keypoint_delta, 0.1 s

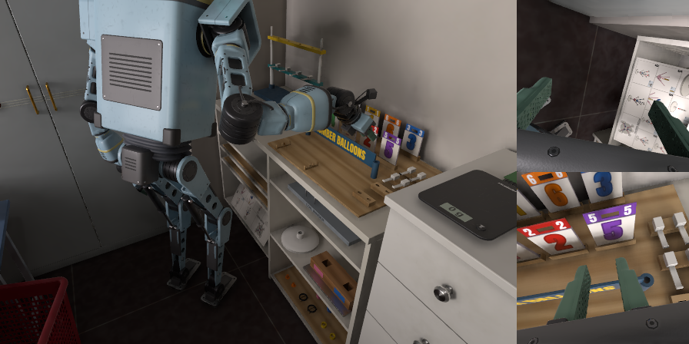R 342 513 993, 61 71 35, 50 -1 -87, 30. L -533 994 1411, 45 80 39, 72 -58 37, 110. Base. Camera 1435, -1 55 84, 100 3 0

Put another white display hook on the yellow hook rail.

R511512454501501499500501499 L500500500 B500500500
